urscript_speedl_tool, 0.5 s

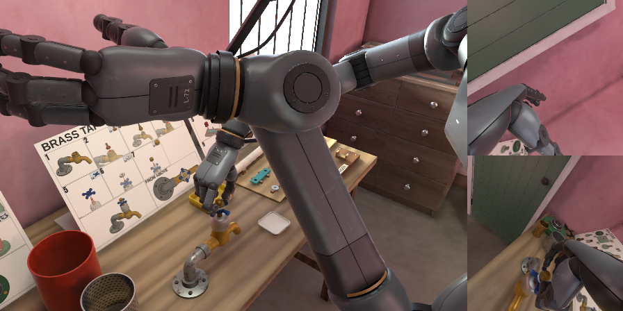R -31 552 638, 0 100 0, -62 0 -78, 15, tips 17 25 107, 26 68 109, 6 44 74, -13 40 66. L -157 96 332, -86 -17 49, 49 2 87, 96, tips 17 13 122, 29 -106 123, 6 -107 125, -18 -107 121. Base. Camera 721, 0 55 84, 100 0 0

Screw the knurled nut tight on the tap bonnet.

speedl(in_tool([0.006, 0.003, 0.001, 0.00, -0.01, -1.99]), a=5) # right
rq_move(223) # right
set_thumb([0.000, 0.006, 0.000]) # right
set_index([-0.001, -0.006, 0.000]) # right
set_middle([0.000, 0.000, 0.002]) # right
set_ring([0.000, 0.000, 0.000]) # right
speedl(in_tool([0.000, 0.000, 0.000, 0.00, 0.00, 0.00]), a=5) # left
rq_move(0) # left
set_thumb([0.000, 0.000, 0.000]) # left
set_index([0.000, 0.000, 0.000]) # left
set_middle([0.000, 0.000, 0.000]) # left
set_ring([0.000, 0.000, 0.000]) # left
set_base([0.000, 0.000, 0.000])
